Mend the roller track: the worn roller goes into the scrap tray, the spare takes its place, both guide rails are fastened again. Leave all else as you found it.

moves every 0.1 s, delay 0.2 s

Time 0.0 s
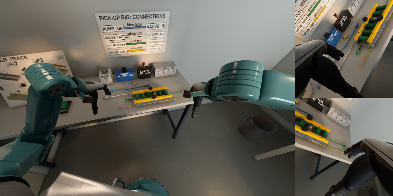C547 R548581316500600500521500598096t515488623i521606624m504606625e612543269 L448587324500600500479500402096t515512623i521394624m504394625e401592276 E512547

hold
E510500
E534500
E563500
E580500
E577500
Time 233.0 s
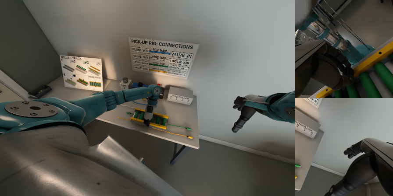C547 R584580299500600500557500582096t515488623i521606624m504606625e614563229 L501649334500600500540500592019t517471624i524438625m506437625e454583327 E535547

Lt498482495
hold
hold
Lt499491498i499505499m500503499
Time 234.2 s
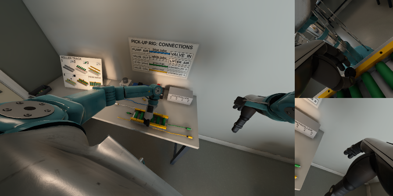C547 R584581299500600500557500582096t515488623i521606624m504606625e614563229 L502648334500600500505500600029t516476624i524433626m506432625e448581328 E535547

L500500500500446499500i500499500
L500500500500446499500
L499500500500446499500
L499500500501448499500t500499500
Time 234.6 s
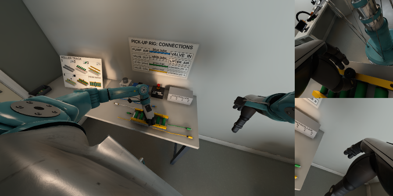C547 R584581299500600500557500582096t515488623i521606624m504606625e614563229 L502648334499600500432499573035t515478624i524428625m506429625e428581323 E535547

L500500500501451500500
L501500499500461499500e478501484
L501500499500472498500e486509483
L500500499500478499500e491513482
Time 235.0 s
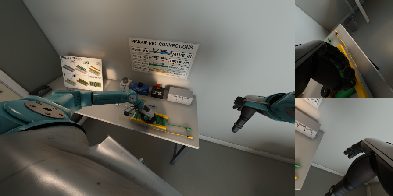C547 R584581299500600500557500582096t515488623i521606624m504606625e614563229 L501648334499600500400499507034t516478624i524429625m506429625e414579317 E535547

L501499500500480499500e494517480
L502499499501481499500e500530469
L503500499501479500500m501499500e511552445
L500502501501473500500e529563423
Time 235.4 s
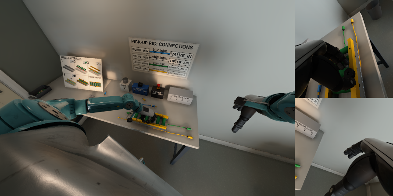C547 R584581299500600500557500582096t515488623i521606624m504606625e614563229 L502648334501600500402501481034t516477624i524429625m506429625e412588307 E535547

L497503501500469501500e545558416
L497503500500471501500e552541425
L498503499500482501500e537521455
hold
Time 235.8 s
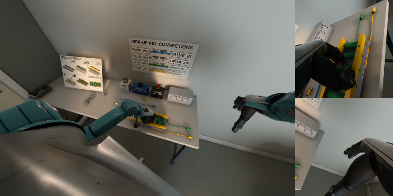C547 R584580299500600500557500582096t515488623i521606624m504606625e614563229 L502648334501600500418501443034t516477624i524429625m507429625e428610275 E535547

L501500500501499501500
hold
hold
hold
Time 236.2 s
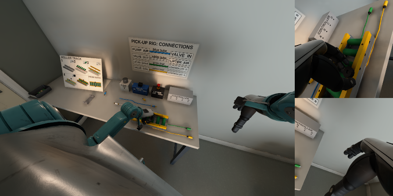C547 R584580299500600500557500582096t515488623i521606624m504606625e614563229 L501649334500600500421500438034t516477624i524429625m507429625e432612270 E535547

hold
L500501500500501500500t500496500i500504500m500505500e502501499
L500502500500502500500e505501497
Lt499496500i500504500m500505500e506502496
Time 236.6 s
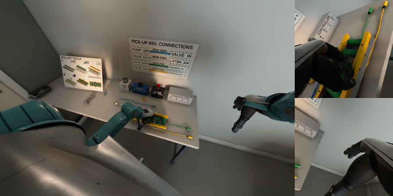C547 R584580299500600500557500582096t515488623i521606624m504606625e614563229 L502649334500600500421500439032t516477624i524430625m507430625e432612270 E535547

L500500500500501500500t499496500i500504500m500505500e506502496
L500500500500502500500i500504500m500505500e503501498
L500500500500502500500t500501500i500504500m499500500
L500500500500502500500i500504500
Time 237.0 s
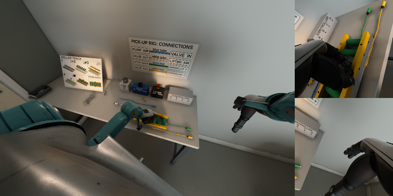C547 R584580299500600500557500582096t515488623i521606624m504606625e614563229 L502649334500600500419500441023t515473625i524435625m507435626e434613269 E535547

L499500500500505500500t500495499i500501500m500503499
L499501500500523500500t501488498i499504499m500507498e494497518
L500501500500542501500
L500500500499551500500t500488497i499505498m500507498
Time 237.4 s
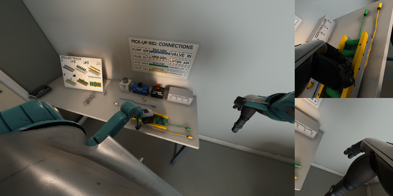C547 R584580299500600500557500582096t515488623i521606624m504606625e614563229 L501649334500600501408500462021t516472624i524436625m506436625e432612272 E535547

L500500500499553500500t500486496i499506498
L500500500499554500500t500485495i499506498m500507497
L500500500499553500500t500483495i499507498m500508497
L501500500499553500500t500482495
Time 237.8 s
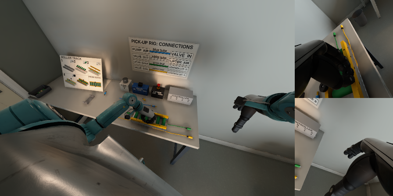C547 R584580299500600500557500582096t515488623i521606624m504606625e614563229 L501649334499600501404499530020t516472624i524437625m506436625e429605295 E535547

L501500500500553500500
L501500499500553500500
L502500499500554500500e533477534
L502500499499554500500e530469536
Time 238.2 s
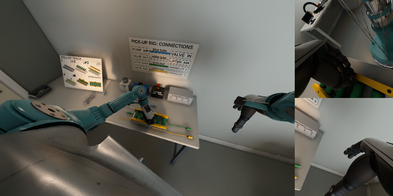C547 R584580299500600500557500582096t515488623i521606624m504606625e614563229 L501649334500600501454500589020t516472624i524437625m507437625e441597312 E535547

L501500499500553501500e529467532
L501500499500553501500e530468526
L501500499500550500500t498482494e528471520
L500500499500532500500
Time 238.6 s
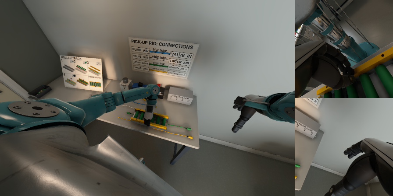C547 R584581299500600500557500582096t515488623i521606624m504606625e614563229 L501649334500600500540500592020t517472624i524437625m507437625e453584325 E535547

hold
hold
hold
Lt498487496i499505498m499506497
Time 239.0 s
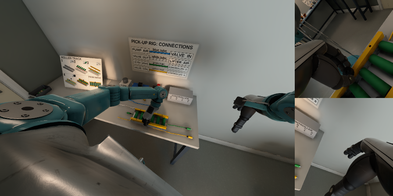C547 R584581299500600500557500582096t515488623i521606624m504606625e614563229 L501650334500600500556500583020t517472624i524437625m507437625e457580328 E535547

L501500499500499500500t499495499i500502499m500502499
L501499499500498500500t500501500i500499500m500499500
L501498499500494500500t500501500i500499500m501499500
L500497499500477500500t500501500i500498500m500498500
L500497499501458500500t500502500i500498500m500498500
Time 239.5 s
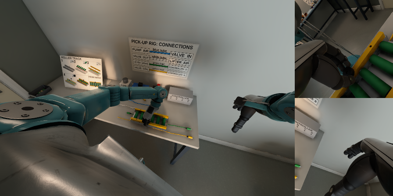C547 R584581299500600500557500582096t515488623i521606624m504606625e614563229 L501649334500600500552500585024t517474625i525435625m507435625e457580328 E535547

L499499500501448500500t500505500i500495500m500494500
L499500500500446500500t499504500i500495500
L500500500500446499500t499502500i499496500m500496500
L500500500500446499500t499500500e451498490
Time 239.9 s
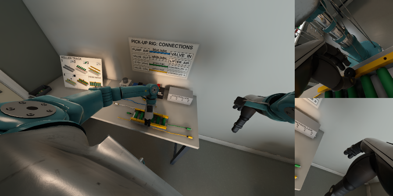C547 R584581299500600500557500582096t515488623i521606624m504606625e614563229 L501648334499600501486499599032t517478625i525431625m507430625e443582326 E535547

L500500500500446499500
L500500501500446499500
L500500501500448499500
L500500500500450499500
